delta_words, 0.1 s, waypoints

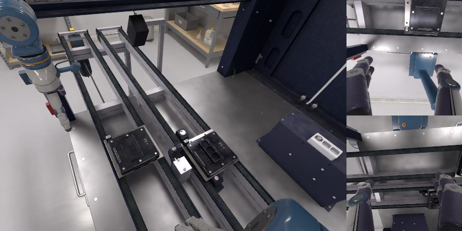R 101 377 -5, 0 100 0, -52 0 86, 126, tips 0 -75 146, 12 74 147, -12 74 147. L -282 387 344, 0 100 0, 52 0 -86, 126, tips 0 75 145, 12 -74 147, -12 -74 147. Camera 759, 8 74 66, 99 -11 0

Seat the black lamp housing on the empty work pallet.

R down 35 tipaway 0 L right 1 down 35 away 1 tipaway 0
